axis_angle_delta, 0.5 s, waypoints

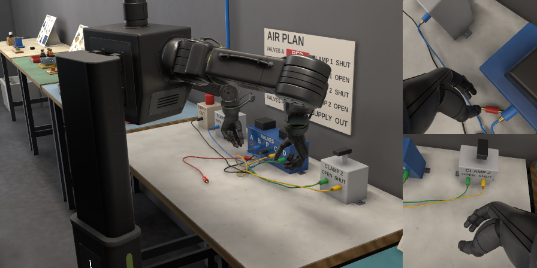R 313 -280 151, -27 61 -75, 62 -48 -62, 24, tips 13 21 105, 20 58 106, 6 58 105, -8 34 56, -18 33 50. L 535 101 55, -11 -57 -81, -24 -78 58, 19, tips 13 -23 104, 20 -55 105, 6 -55 106, -8 -33 55, -18 -33 50. Base. Camera -730 -1135 688, 62 71 -32, 74 -67 -5

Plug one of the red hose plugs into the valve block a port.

right position: 0.0 0.0 0.0; gripper: 2.4; thumb: 0.0 0.0 0.0; index: 0.0 0.0 0.0; middle: 0.0 0.0 0.0; ring: 0.0 0.0 0.0; little: 0.0 0.0 -0.1
left position: -1.9 -0.3 -0.2; rotation: 0.54 -0.38 -0.76 36.8; gripper: 2.0; thumb: 0.0 0.1 0.0; index: 0.0 -0.1 0.1; middle: 0.0 0.0 0.0; ring: 0.0 0.0 -0.1; little: 0.0 0.0 0.0
